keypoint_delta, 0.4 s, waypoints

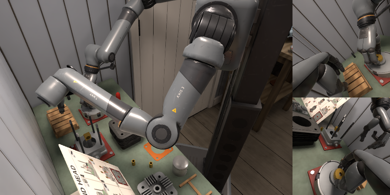R -262 667 734, 0 100 1, -42 1 -91, 28, tips 17 24 123, 26 70 125, 6 67 124, -14 42 56. L -354 583 613, -10 99 14, 56 17 -81, 30, tips 17 -24 123, 26 -70 125, 6 -70 124, -13 -40 67. Base. Camera 743, -1 66 75, 100 2 0

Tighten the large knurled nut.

R499500501506501474498500517t501513497i500494499m500495498r500500500 L500500500502501496497500503t500500500i500500500m500500500r500500500 B500500500
